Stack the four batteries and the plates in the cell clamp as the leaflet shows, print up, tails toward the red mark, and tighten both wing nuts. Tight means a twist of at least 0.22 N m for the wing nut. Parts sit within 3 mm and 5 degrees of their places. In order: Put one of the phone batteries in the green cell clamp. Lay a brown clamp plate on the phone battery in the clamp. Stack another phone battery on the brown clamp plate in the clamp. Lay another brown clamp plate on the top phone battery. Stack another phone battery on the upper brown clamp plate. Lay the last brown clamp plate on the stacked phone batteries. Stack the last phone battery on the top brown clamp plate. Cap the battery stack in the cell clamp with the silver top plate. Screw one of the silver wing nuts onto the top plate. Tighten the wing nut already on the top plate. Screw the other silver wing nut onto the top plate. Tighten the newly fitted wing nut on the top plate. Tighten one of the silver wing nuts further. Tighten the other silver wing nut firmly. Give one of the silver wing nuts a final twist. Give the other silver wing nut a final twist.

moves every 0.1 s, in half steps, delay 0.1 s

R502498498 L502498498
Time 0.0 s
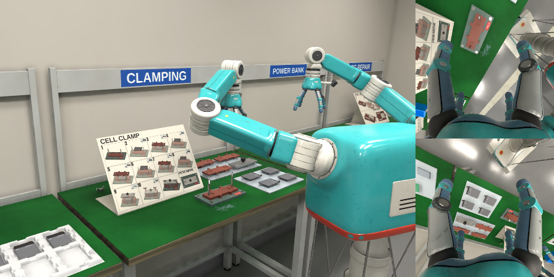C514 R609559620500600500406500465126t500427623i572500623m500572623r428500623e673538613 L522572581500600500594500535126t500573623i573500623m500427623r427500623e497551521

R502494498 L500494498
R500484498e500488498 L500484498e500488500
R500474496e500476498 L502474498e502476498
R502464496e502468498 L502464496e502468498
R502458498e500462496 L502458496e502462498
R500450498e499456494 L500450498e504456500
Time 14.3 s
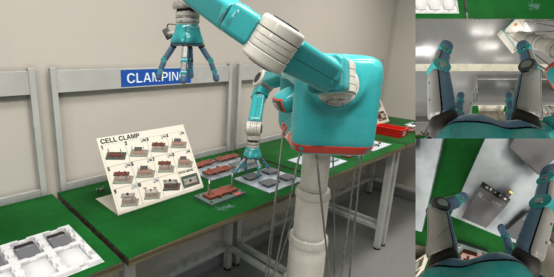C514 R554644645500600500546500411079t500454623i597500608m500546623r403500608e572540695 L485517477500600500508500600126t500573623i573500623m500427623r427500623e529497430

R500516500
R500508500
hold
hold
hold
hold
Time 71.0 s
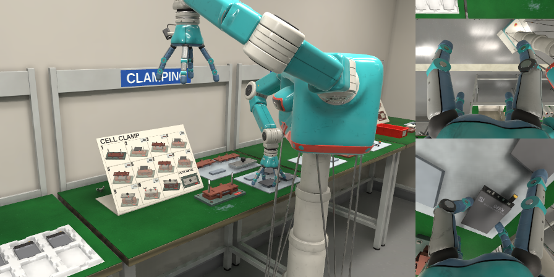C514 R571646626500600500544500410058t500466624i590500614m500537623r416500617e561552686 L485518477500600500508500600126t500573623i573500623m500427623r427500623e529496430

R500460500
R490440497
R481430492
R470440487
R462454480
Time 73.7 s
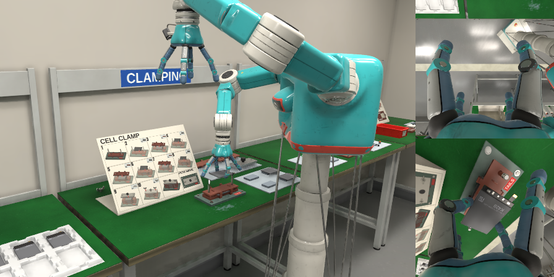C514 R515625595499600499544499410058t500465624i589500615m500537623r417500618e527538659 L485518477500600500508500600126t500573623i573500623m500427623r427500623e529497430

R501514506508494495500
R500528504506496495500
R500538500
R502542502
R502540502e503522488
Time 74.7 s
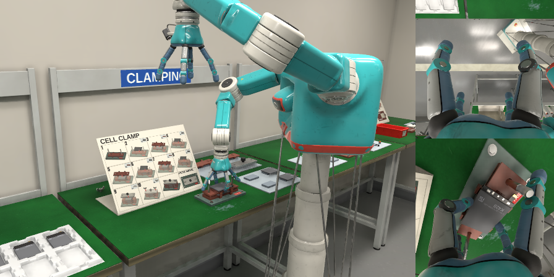C514 R515640596502600502546501411058t500465624i589500615m500537623r417500618e528547654 L485518477500600500508500600126t500573623i573500623m500427623r427500623e529496430

hold
hold
R500496498
R498496496498500502500
R497496494496500502500
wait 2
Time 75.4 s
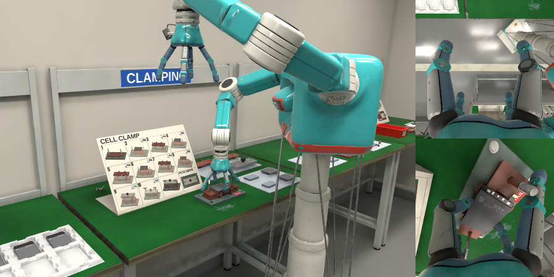C514 R515640596501600501546500411058t500465624i589500615m500537623r417500618e528547654 L485518477500600500508500600126t500573623i573500623m500427623r427500623e529496430

hold
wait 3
R502498500
hold
R502500500
hold
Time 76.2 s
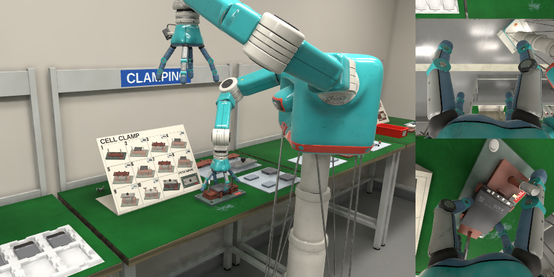C514 R515641596501600501546500411058t500465624i589500615m500537623r417500618e528547654 L485518477500600500508500600126t500573623i573500623m500427623r427500623e529496430

R502500502
hold
R502498500
R502498498
hold
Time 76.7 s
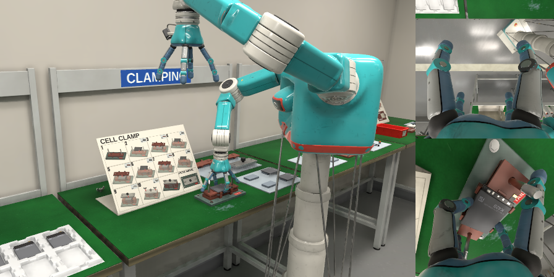C514 R515641596501600501546500411058t500465624i589500615m500537623r417500618e528548654 L485518477500600500508500600126t500573623i573500623m500427623r427500623e529496430

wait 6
R502498500t500503499m500496500
Rt500501500m500499500
Rt500498500m500501500
Rt500497500m500503500
Rt500496500m500504500
Rt500492500i502500498m500507500r496500498
Rt500494500i504500496m500504500r491500494
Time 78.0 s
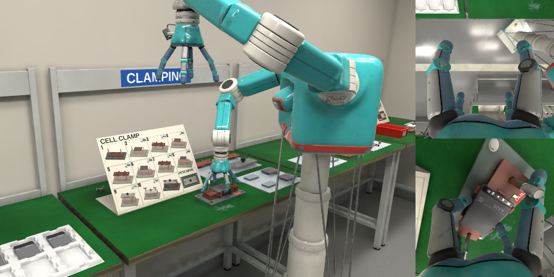C514 R515642596501600501546500411064t500462624i589500615m500539623r417500618e528548654 L485518477500600500508500600126t500573623i573500623m500427623r427500623e529496430

Ri504500497r491500493
Rm500501500r495500496
Rr497500497
Ri503500497r498500498
Ri504500497r497500497
R500490500r497500497
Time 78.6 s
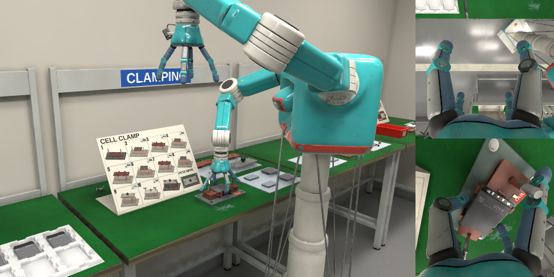C514 R515642596501600501546500411074t500456624i592500612m500543623r410500614e528548654 L485518477500600500508500600126t500573623i573500623m500427623r427500623e529496430

R500482502
R500468502i503500497
R500452502i503500497
R502442502
R502438500
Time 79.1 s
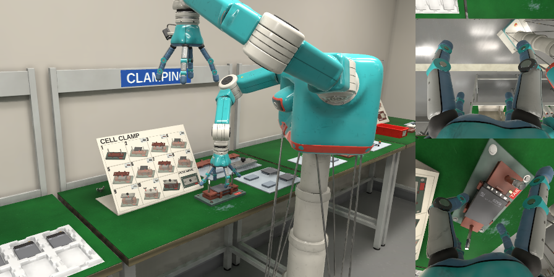C514 R514634596501600501546500411074t500456624i594500611m500543623r410500614e528544656 L485518477500600500508500600126t500573623i573500623m500427623r427500623e529496430

R504448500
R504464500
R502480500
R502490500
hold
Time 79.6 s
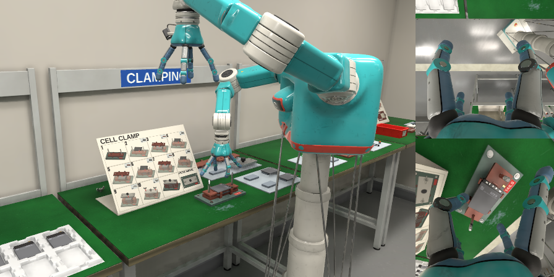C514 R515624596501600501546500411074t500456624i594500611m500543623r410500614e527537658 L485518477500600500508500600126t500573623i573500623m500427623r427500623e529496430

hold
hold
R508494521
R515492547
R522492572
R525490588e544470572
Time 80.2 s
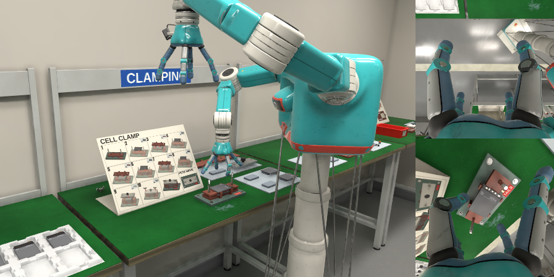C514 R516624601501600501546500411074t500456624i594500611m500543623r410500614e529536663 L485518477500600500508500600126t500573623i573500623m500427623r427500623e529496430

R522490594
R516492591t500501499m500498500r493500494
R512492589500500500500m500499500r496500496
R503492586
R491494583
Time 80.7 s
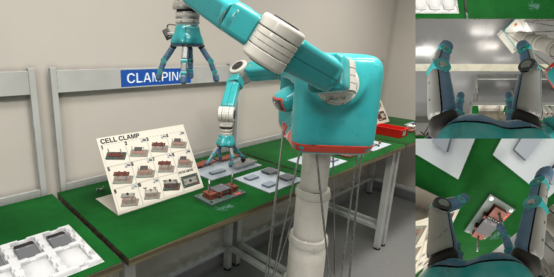C514 R521622626501600501546500411072t500457623i594500611m500543623r408500612e543528681 L485518477500600500508500600126t500573623i573500623m500427623r427500623e529496430

R481496585500498500500
R473500585
R465502590500498502500e524480518
R463504590498496502500
R461504589t500501500m500498500r494500495
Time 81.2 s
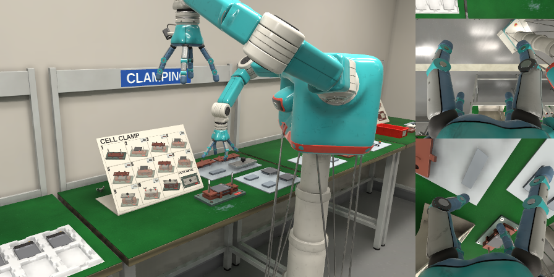C514 R515623650501600500547500412072t500457623i594500611m500543623r410500614e553521689 L485518477500600500508500600126t500573623i573500623m500427623r427500623e529497430

R459504587500498500500m500499500r496500497
R459508583500496500500
R456508579500496502500r497500497
R456510575500496502500
R459524567r497500497
